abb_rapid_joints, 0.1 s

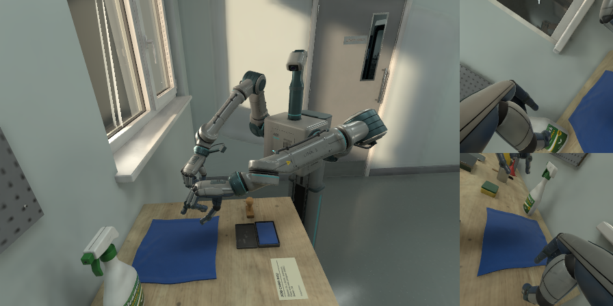R joints 160 -15 9 103 51 -22 -29, 586 -29 1009, 3 10 -99, 96 26 5, 22, tips 15 19 122, 15 76 123, 6 36 87, -8 31 78, -18 32 70. L joints 142 40 29 85 9 -15 -72, 714 195 1099, 55 -11 -82, -60 63 -49, 22, tips 15 -19 122, 15 -76 123, 7 -36 87, -8 -31 78, -18 -32 70. Torso joints 756. Camera 908 641 1497, -54 -73 -42, -79 61 -5
T_ROB_R: MoveAbsJ [160.1,-15.1,8.9,102.8,50.7,-22.0,-28.6], vmax, fine, tool0;
T_ROB_R: g_MoveTo 22.2;
T_ROB_R: Set_thumb [15.1,18.7,122.0];
T_ROB_R: Set_index [15.1,75.7,123.2];
T_ROB_R: Set_middle [6.2,36.1,86.7];
T_ROB_R: Set_ring [-8.3,31.0,77.8];
T_ROB_R: Set_little [-18.1,32.0,70.2];
T_ROB_L: MoveAbsJ [142.0,39.8,28.9,85.5,8.8,-14.8,-72.3], vmax, fine, tool0;
T_ROB_L: g_MoveTo 21.9;
T_ROB_L: Set_thumb [15.0,-19.0,122.3];
T_ROB_L: Set_index [14.9,-75.7,123.0];
T_ROB_L: Set_middle [6.6,-36.2,87.2];
T_ROB_L: Set_ring [-8.3,-31.4,77.8];
T_ROB_L: Set_little [-18.4,-31.9,70.3];
Set_torso [756.1];

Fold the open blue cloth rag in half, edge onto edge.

T_ROB_R: MoveAbsJ [160.7,-16.3,10.3,103.5,45.2,-18.9,-20.0], vmax, fine, tool0;
T_ROB_R: g_MoveTo 22.5;
T_ROB_R: Set_thumb [15.0,18.9,122.1];
T_ROB_R: Set_index [14.9,75.5,123.1];
T_ROB_R: Set_middle [5.9,36.8,86.8];
T_ROB_R: Set_ring [-8.4,30.8,77.5];
T_ROB_R: Set_little [-17.6,32.1,70.3];
T_ROB_L: MoveAbsJ [142.4,36.1,25.4,85.0,8.7,-15.5,-70.2], vmax, fine, tool0;
T_ROB_L: Set_thumb [15.0,-18.9,122.3];
T_ROB_L: Set_index [14.8,-76.0,123.0];
T_ROB_L: Set_middle [6.6,-36.1,87.2];
T_ROB_L: Set_ring [-8.4,-31.4,77.4];
T_ROB_L: Set_little [-17.2,-32.2,70.8];
